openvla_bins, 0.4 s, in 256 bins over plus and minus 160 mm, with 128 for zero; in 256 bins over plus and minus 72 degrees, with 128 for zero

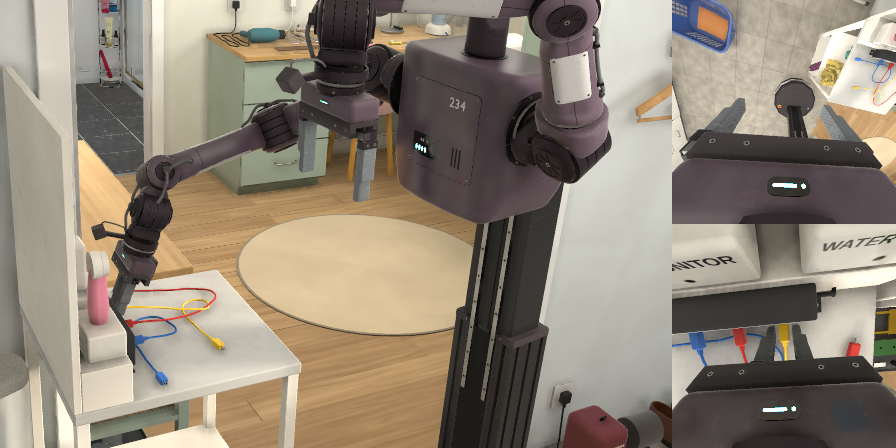R -439 164 1865, -37 90 22, -47 -38 79, 23. L -4 -63 1242, -7 91 40, -61 -36 71, 110. Base. Camera 968, 7 -91 -40

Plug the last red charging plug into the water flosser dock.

129 126 128 128 128 128 65 128 128 128 128 128 128 255 128 128 128
